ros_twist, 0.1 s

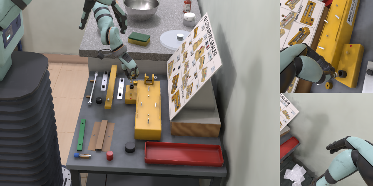R 451 -356 1374, 0 0 -100, 100 0 0, 81, tips 13 -10 103, 18 89 104, 3 89 105. L 500 142 887, 7 13 -99, -85 52 1, 0, tips 13 -32 105, 18 -39 104, 3 -46 106. Base. Camera 556 -1141 1769, -1 80 -60, 100 4 4

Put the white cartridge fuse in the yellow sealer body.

right_twist: {linear: {x: 0.000, y: 0.000, z: 0.000}, angular: {x: 0.00, y: 0.00, z: 0.00}}
right_gripper: {position: 0.081}
right_thumb: {thumb_x: 0.000, thumb_y: 0.000, thumb_z: 0.000}
right_index: {index_x: 0.000, index_y: 0.000, index_z: 0.000}
right_middle: {middle_x: 0.000, middle_y: 0.000, middle_z: 0.000}
left_twist: {linear: {x: 0.007, y: 0.007, z: -0.021}, angular: {x: 0.00, y: 0.00, z: 0.00}}
left_gripper: {position: 0.000}
left_thumb: {thumb_x: 0.000, thumb_y: 0.000, thumb_z: 0.000}
left_index: {index_x: 0.000, index_y: 0.000, index_z: 0.000}
left_middle: {middle_x: 0.000, middle_y: 0.000, middle_z: 0.000}
cmd_vel: {linear: {x: 0.000, y: 0.000}, angular: {z: 0.00}}
